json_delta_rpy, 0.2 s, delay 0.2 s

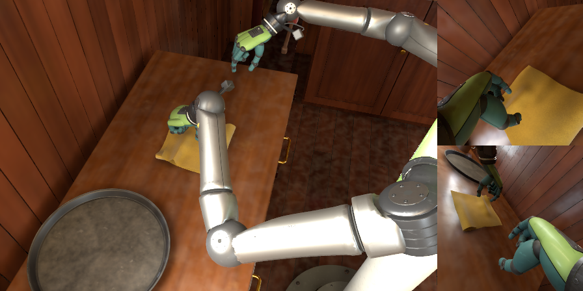R 679 -50 142, 9 23 -97, 37 89 25, 29, tips 15 17 124, 15 78 125, 6 43 75, -10 40 66, -21 39 60. L 650 215 74, 0 -7 -100, -99 -13 1, 29, tips 15 -16 124, 15 -77 125, 6 -43 74, -10 -40 66, -21 -39 60. Camera 66 687 927, 44 -45 -78, -72 -70 0

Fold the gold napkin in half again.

{"right": {"position": {"x": -2.8, "y": -10.0, "z": 1.0}, "rotation": {"roll": -0.2, "pitch": 0.0, "yaw": 2.0}}, "left": {"position": {"x": -0.6, "y": -2.3, "z": -0.5}, "rotation": {"roll": 1.0, "pitch": 0.0, "yaw": -0.5}}}
